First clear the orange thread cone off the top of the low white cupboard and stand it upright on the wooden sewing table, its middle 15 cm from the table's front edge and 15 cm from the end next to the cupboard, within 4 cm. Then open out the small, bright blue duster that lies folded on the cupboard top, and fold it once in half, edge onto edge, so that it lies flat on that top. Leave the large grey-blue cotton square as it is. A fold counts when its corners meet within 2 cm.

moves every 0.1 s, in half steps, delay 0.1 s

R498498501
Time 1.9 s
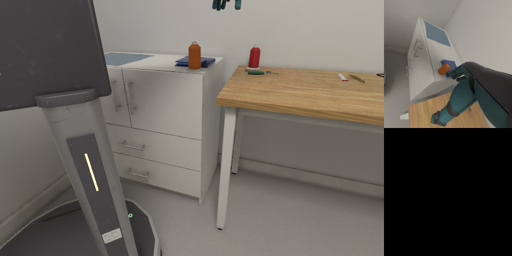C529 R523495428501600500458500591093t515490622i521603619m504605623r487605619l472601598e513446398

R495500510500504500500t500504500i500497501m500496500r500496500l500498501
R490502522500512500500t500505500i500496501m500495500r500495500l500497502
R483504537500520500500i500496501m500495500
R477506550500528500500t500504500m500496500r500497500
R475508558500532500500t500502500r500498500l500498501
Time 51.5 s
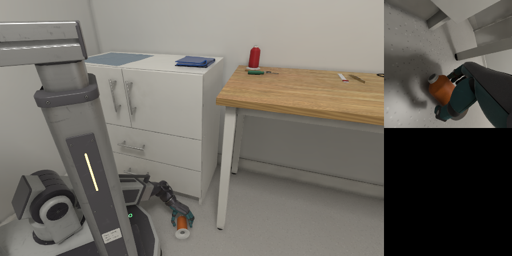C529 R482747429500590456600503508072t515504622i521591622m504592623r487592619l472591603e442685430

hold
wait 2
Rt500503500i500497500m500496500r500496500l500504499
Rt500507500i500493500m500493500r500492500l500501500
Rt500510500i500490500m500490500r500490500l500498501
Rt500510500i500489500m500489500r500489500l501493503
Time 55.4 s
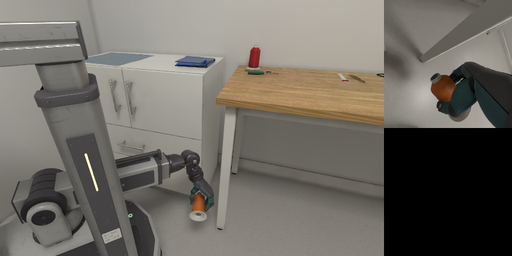C529 R505682409468592479595531494045t515514622i521574623m504576623r487576619l472570607e473623406

R512412478510508501500
R511412479510508501500t499528492i499483496m501489497
R510410478510508501500t499525493i499486497r500496500
R510410478510508501500t499522495i500487498m500490498
R510412478508510502500t499524494i500486498
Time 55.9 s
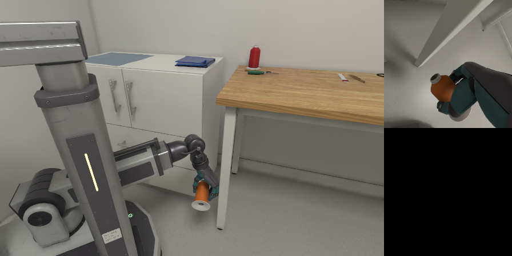C529 R508658403466594490594533490046t514514622i521574623m505576623r488577620l472570607e476604397

R507424481508508502500t500528492i500483497m500488497r500495499
R506442487506506501500t500529492
R505464492503504501500t501529491i499482496r500494499
R502484496t501531490l500499500
R500496500500500500500i499482496
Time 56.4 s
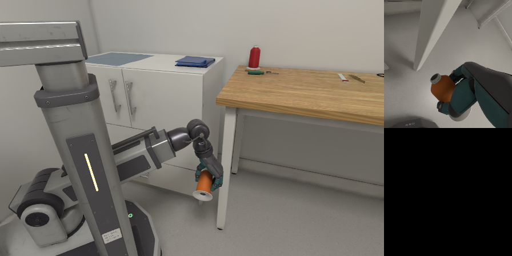C529 R510643400465594498593534487045t514514622i521573623m504576623r488577620l472570607e478593393

R498498501t501532490i499481496m500487496
Rt501532490
hold
Ri500481496
R500494500
R500488500e502490499
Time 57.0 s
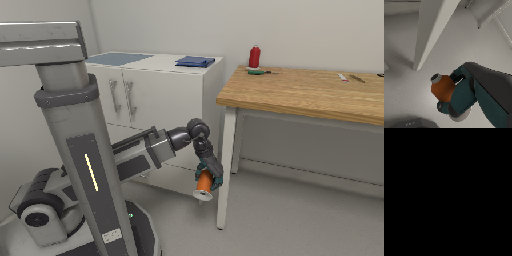C529 R510642400465594498593534487045t514514622i521573623m504575623r487576620l472570607e478593393

R498482501t501531491m501488497e500484500
R498476501e500478500
R500470500e502472499
R501464502i499482497e502464499
R499458503e502458499
